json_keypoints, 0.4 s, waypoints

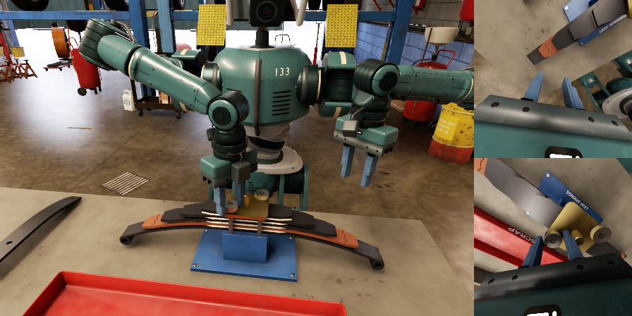R 410 -29 163, 0 0 -100, -75 66 0, 39. L 338 233 216, 0 0 -100, -72 -69 0, 39. Base. Camera 934 64 540, -88 -13 -45, -15 99 0
{"right": {"points": [410.6, -29.0, 283.1, 432.6, -48.6, 163.0, 387.9, -9.4, 163.1]}, "left": {"points": [338.3, 233.2, 335.6, 317.0, 212.5, 215.7, 359.2, 253.3, 215.5]}, "base": [0.0, 0.0, 0.000]}

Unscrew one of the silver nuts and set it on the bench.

{"right": {"points": [410.4, -29.3, 283.8, 408.3, -58.7, 163.7, 412.0, 0.6, 163.9]}, "left": {"points": [338.1, 233.3, 335.2, 316.7, 212.6, 215.3, 359.0, 253.4, 215.2]}, "base": [-0.1, -0.2, 0.000]}
